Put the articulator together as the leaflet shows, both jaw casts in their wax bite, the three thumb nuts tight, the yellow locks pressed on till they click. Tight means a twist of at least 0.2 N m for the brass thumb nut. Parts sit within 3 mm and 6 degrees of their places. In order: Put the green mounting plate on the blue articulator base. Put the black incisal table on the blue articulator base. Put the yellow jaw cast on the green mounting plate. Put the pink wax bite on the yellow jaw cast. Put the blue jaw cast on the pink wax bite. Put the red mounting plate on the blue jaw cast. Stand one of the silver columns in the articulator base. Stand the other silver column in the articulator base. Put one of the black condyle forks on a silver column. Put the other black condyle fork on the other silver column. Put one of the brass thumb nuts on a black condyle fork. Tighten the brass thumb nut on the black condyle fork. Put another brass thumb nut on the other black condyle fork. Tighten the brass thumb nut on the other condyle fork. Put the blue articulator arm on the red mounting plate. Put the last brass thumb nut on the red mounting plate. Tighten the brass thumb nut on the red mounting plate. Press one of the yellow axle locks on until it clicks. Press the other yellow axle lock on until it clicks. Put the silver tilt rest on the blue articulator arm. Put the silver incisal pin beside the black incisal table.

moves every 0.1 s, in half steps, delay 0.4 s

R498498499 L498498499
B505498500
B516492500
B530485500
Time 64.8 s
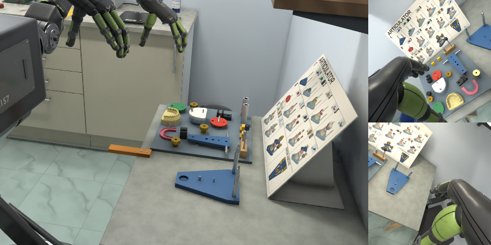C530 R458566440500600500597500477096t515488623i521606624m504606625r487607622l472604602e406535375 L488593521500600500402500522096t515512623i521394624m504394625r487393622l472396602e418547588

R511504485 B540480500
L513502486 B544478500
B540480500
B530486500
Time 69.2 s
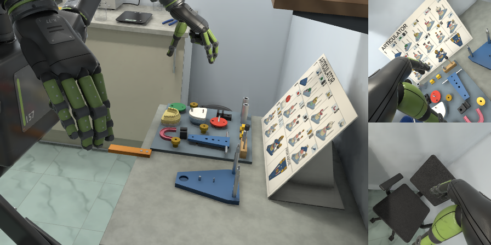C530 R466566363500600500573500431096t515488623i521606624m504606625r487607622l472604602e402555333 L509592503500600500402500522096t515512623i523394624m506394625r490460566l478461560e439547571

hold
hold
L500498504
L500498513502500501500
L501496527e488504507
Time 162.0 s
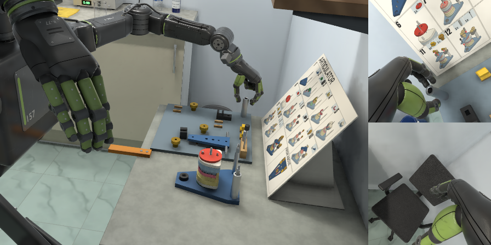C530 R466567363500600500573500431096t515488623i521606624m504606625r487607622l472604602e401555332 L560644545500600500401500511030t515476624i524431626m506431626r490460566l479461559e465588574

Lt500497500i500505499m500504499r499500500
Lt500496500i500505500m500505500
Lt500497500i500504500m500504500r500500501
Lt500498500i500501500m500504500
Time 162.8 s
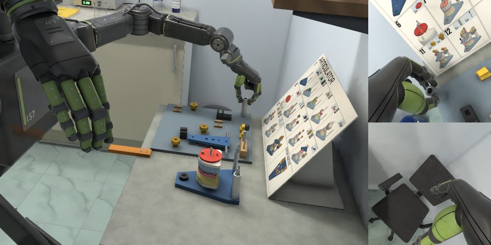C530 R466567363500600500573500431096t515488623i521606624m504606625r487607622l472604602e401555332 L560643545500600499401500511015t515469625i524439626m506440626r490460566l479461559e465588574

L498494499m500504499r500500497
L498490499i499506499r500500497l501499498
L498484499r500500497l500500498
L496480498
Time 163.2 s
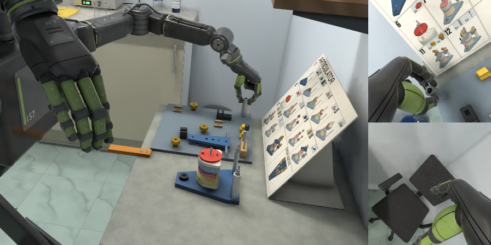C530 R466567363500600500573500431096t515488623i521606624m504606625r487607622l472604602e401555332 L560644545500600500401500511013t515468624i524439625m506440625r490460564l479461558e465588574

L496478498t501491497m500504498r500499497l500500498
L498478499
L498484499r500499497l500499498
Ll500499498
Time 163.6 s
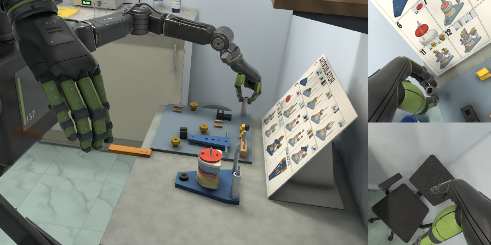C530 R466567363500600500573500431096t515488623i521606624m504606625r487607622l472604602e401555332 L560642545500600500401500511013t515468625i524440626m506440626r490460561l479460555e465588574

Lr500499498
Ll500499499
Lr499498499
hold
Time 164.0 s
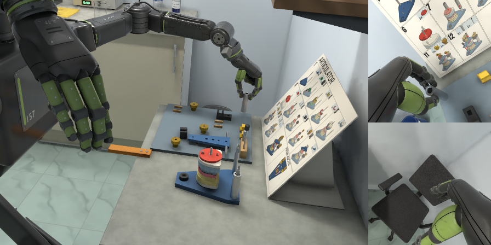C530 R466567363500600500573500431096t515488623i521606624m504606625r487607622l472604602e401555332 L560639545500600500401500511013t515468624i524440626m506440625r490459558l479460553e464587574

hold
L496496498
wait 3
L493488477
L489478453
L483468428
L480462411e516478485
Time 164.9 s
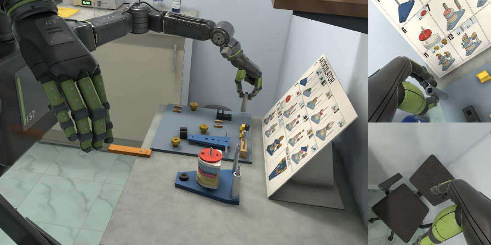C530 R466567363500600500573500431096t515488623i521606624m504606625r487607622l472604602e401555332 L560638545500600500401500511013t515468624i524440626m506440625r490457556l478458551e464587574

L477458403
L476456400498500499500t501489497i499507498m500505498
L478458401t501488497
L477458403
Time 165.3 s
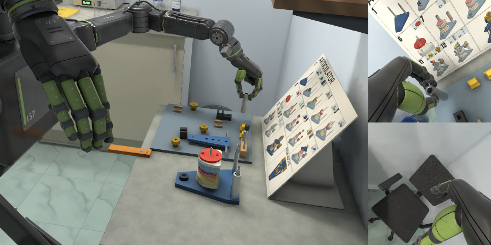C530 R466567363500600500573500431096t515488623i521606624m504606625r487607622l472604602e401555332 L558635535500600499401500511013t515468624i524440626m506440625r490457556l478458551e466586573

L478458401m499506498e535470459
L478458401e535466454
L478458401497500501500e535466448
L475460402
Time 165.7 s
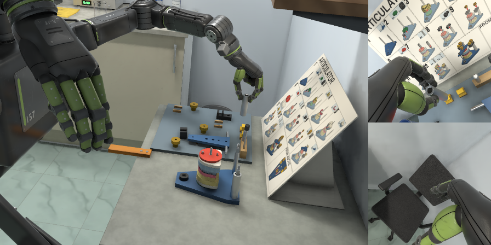C530 R466567363500600500573500431096t515488623i521606624m504606625r487607622l472604602e401555332 L553626513501600499401501511013t515468624i524440626m506440625r490457556l478458551e471581568

L475462402
L478464401
L478480401498500499500
L477502407e527484433
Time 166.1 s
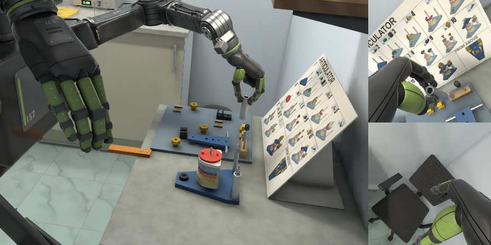C530 R466567363500600500573500431096t515488623i521606624m504606625r487607622l472604602e401555332 L549617491501600498401501511012t515468624i524440626m506441625r490457556l478458551e479574558

L485524438
L494534471
L496526494
hold
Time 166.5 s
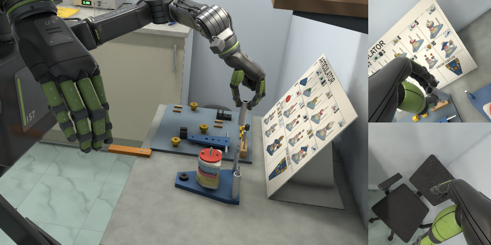C530 R466567363500600500573500431096t515488623i521606624m504606625r487607622l472604602e401555332 L544611469501600497401501511012t515468624i524440626m506441625r490457556l478458551e487569543

L498498504
hold
hold
hold
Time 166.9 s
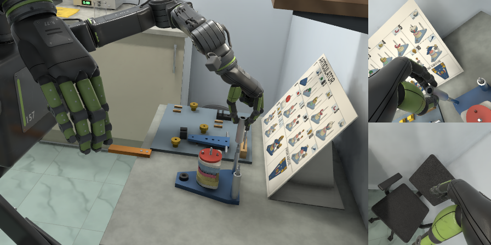C530 R466567363500600500573500431096t515488623i521606624m504606625r487607622l472604602e401555332 L542617460501600497401501511012t515468624i524440626m506441625r490457556l478458551e490570537

L500498504
hold
hold
hold
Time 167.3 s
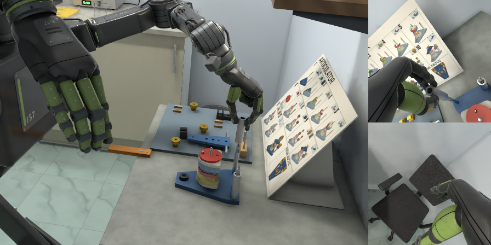C530 R466567363500600500573500431096t515488623i521606624m504606625r487607622l472604602e401555332 L542617460501600497401501511012t515468624i524440626m506441625r490457556l478458551e490570537

hold
L499500502
L496502503501500498500
L496504503
L499504502
L499506502
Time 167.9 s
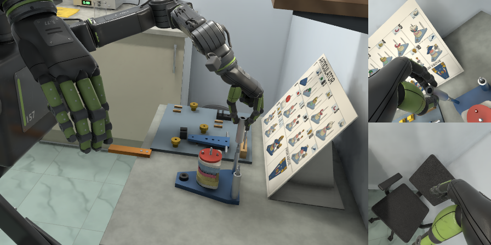C530 R466567363500600500573500431096t515488623i521606624m504606625r487607622l472604602e401555332 L542617460501600497401501511012t515468624i524440626m506441625r490457556l478458551e490570537

L497506501
L497506501
L497508501
L499508502
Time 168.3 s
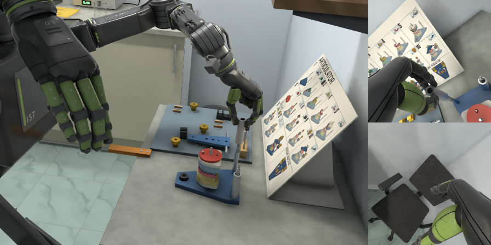C530 R466567363500600500573500431096t515488623i521606624m504606625r487607622l472604602e401555332 L543618460501600497401502511012t515468624i524440626m506441625r490457556l478458551e490570537

L499508502
L499508502
L496510503
L496510503
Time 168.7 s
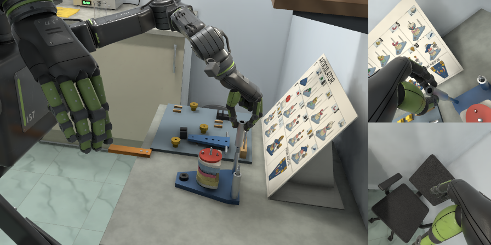C530 R466567363500600500573500431096t515488623i521606624m504606625r487607622l472604602e401555332 L542620460501600497401502511012t515468624i524440626m506441625r490457556l478458551e490571537

L499508502
L499508502
L499508502
L499510502
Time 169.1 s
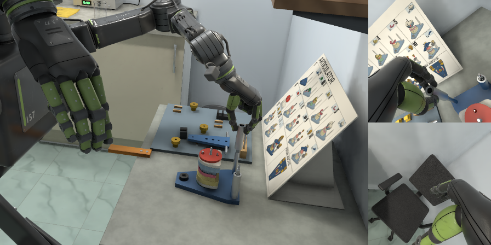C530 R466567363500600500573500431096t515488623i521606624m504606625r487607622l472604602e401555332 L542623460501600497401502511012t515468624i524440626m506441625r490457556l478458551e490573537

L499510502
hold
L497500501
hold
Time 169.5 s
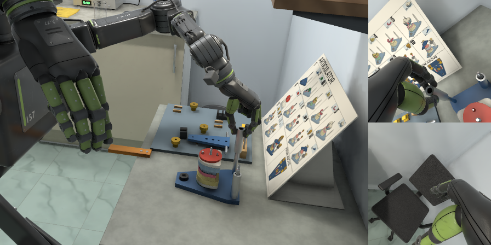C530 R466567363500600500573500431096t515488623i521606624m504606625r487607622l472604602e401555332 L542625460501600497401502511012t515468624i524440626m506441625r490457556l478458551e490574537

hold
hold
L498514504498500499500
L498532504e502510501
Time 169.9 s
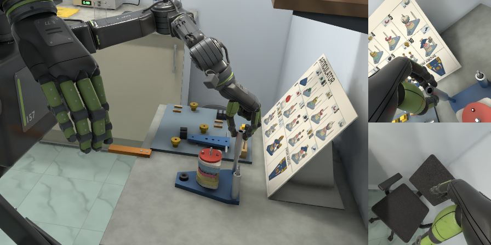C530 R466567363500600500573500431096t515488623i521606624m504606625r487607622l472604602e401555332 L542627460501600497401502511012t515468624i524440626m506441625r490457556l478458551e491575537

L498540504
L497540501
L497542501
L499538502
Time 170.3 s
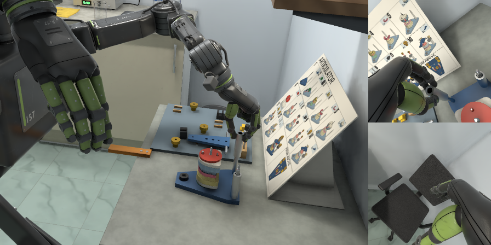C530 R466567363500600500573500431096t515488623i521606624m504606625r487607622l472604602e401555332 L542629460501600496401502511012t515468624i524440626m506441625r490457556l478458551e491575537

L499530502
L499520502
L497508501
hold
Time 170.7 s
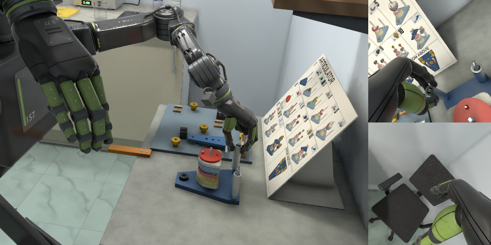C530 R466567363500600500573500431096t515488623i521606624m504606625r487607622l472604602e401555332 L542639460501600496401502511012t515468624i524440626m506441625r490457556l478458551e492579537

L499498502
hold
Lt501491498i499506498m500503499
Lt500497499i500502499m500501499
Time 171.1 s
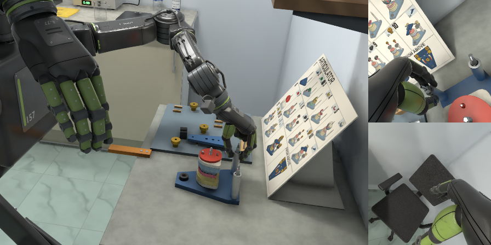C530 R466567363500600500573500431096t515488623i521606624m504606625r487607622l472604602e401555332 L542643460501600496401502511012t515468624i524440626m506441625r490457556l478458551e492582537

Lt500501500i500499500m500499500
Lt500503500i500496500m500497500
Lt500505500i500495500m500495500
Lt500507500i500492500m500492500r500502504l501501504
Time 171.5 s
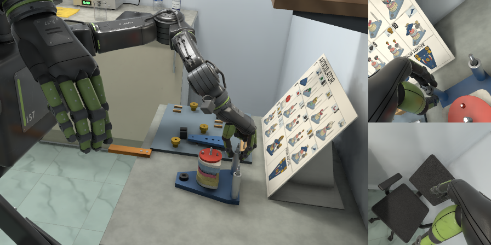C530 R466567363500600500573500431096t515488623i521606624m504606625r487607622l472604602e401555332 L542643460501600496401502511013t515468625i524440626m506441626r490457556l478458551e492582537

Lt500504500i500494500r500501504l500501503
Lt500501500i500497500r500502507l501502506
Lm501499500l500500503
Lr500499503l500500503
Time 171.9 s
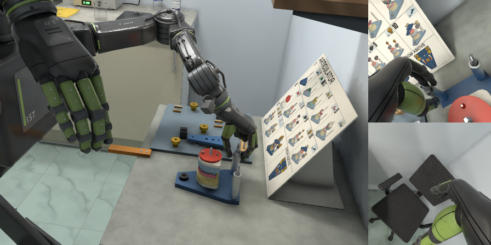C530 R466567363500600500573500431096t515488623i521606624m504606625r487607622l472604602e401555332 L542643460501600496401502511022t515473625i524436626m506436626r490457556l478459551e492582537

Lr500500502l500500502
Lr500500502l501501502
hold
Lr500500501
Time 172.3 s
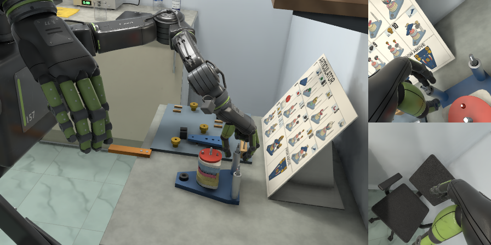C530 R466567363500600500573500431096t515488623i521606624m504606625r487607622l472604602e401555332 L542643460501600496401502511029t515475625i524431626m506431626r490459563l478460557e492582537

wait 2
L497496501
L497488501
L497474501
L498450504e495472502
L498430510t500505500i500495500m500495500
L498424537t500516500i500484500m500484500
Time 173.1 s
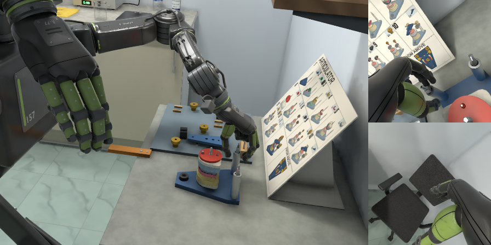C530 R466567363500600500573500431096t515488623i521606624m504606625r487607622l472604602e401555332 L542642460501600496401502511029t515475625i524431626m507431626r490459566l479461559e492582537

L499434564
L498464588
L499496601501502503500e458508575
L499516606e454516574
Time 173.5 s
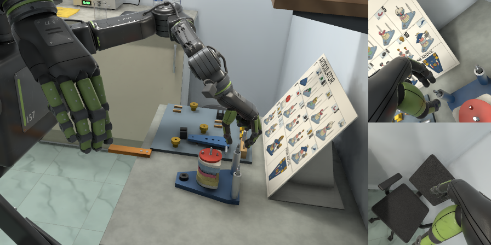C530 R466567363500600500573500431096t515488623i521606624m504606625r487607622l472604602e401555332 L542631462502600496401502511035t515478625i524428626m507428626r490459566l479461559e491577538

L500524604502500501500e452522570
L498530603e450526565
L499528601502500501500e448526559
L499526601502502501500e446526554
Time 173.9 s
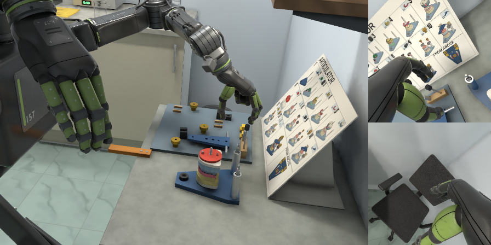C530 R466567363500600500573500431096t515488623i521606624m504606625r487607622l472604602e401555332 L542625481501600497401501512060t515491625i524415626m507415626r490459566l479461559e483576553

L499528601e443524551
L499528601
L500530599502500501500
L499534597
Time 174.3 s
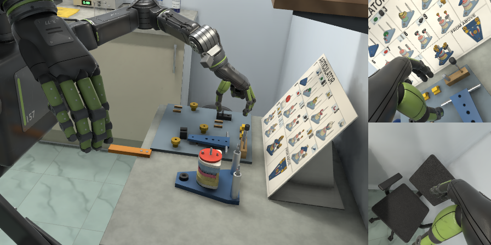C530 R466567363500600500573500431096t515488623i521606624m504606625r487607622l472604602e401555332 L542632504500600498401501512061t515491625i524415626m507415626r490459566l479461559e472581567

L498538588
L497540563
L497538534
L499522513503502499500
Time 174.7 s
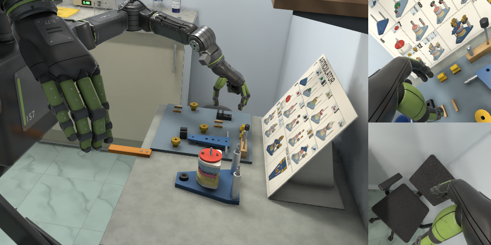C530 R466567363500600500573500431096t515488623i521606624m504606625r487607622l472604602e401555332 L543639527500600499401500513061t515491625i524415626m507415626r490459566l479461559e460586577

hold
L498498499500500500500
hold
hold
